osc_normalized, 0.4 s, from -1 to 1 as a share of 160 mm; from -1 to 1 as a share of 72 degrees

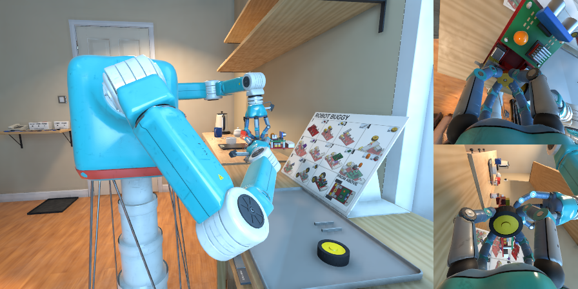R 429 -8 952, 33 94 1, 66 -24 71, 49, tips 0 -31 122, 31 0 122, 0 32 123, -31 0 122. L 466 54 986, 9 -3 -100, 88 -47 9, 18, tips 0 16 122, 17 0 122, 0 -16 122, -15 0 122. Base. Camera 63 -761 1111, 27 95 -17, 96 -27 -1

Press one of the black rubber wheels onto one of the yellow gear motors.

[0.003, 0.012, 0.006, 0.000, 0.000, 0.000, 0.46, 0.000, 0.000, 0.000, 0.000, 0.000, 0.000, 0.000, 0.000, 0.000, 0.000, 0.000, 0.000, 0.000, 0.000, 0.000, 0.000, 0.000, 0.000, 0.94, 0.000, 0.000, 0.000, 0.000, -0.006, 0.000, -0.006, 0.000, -0.003, 0.000, 0.000, 0.000, 0.000, 0.000, 0.000]
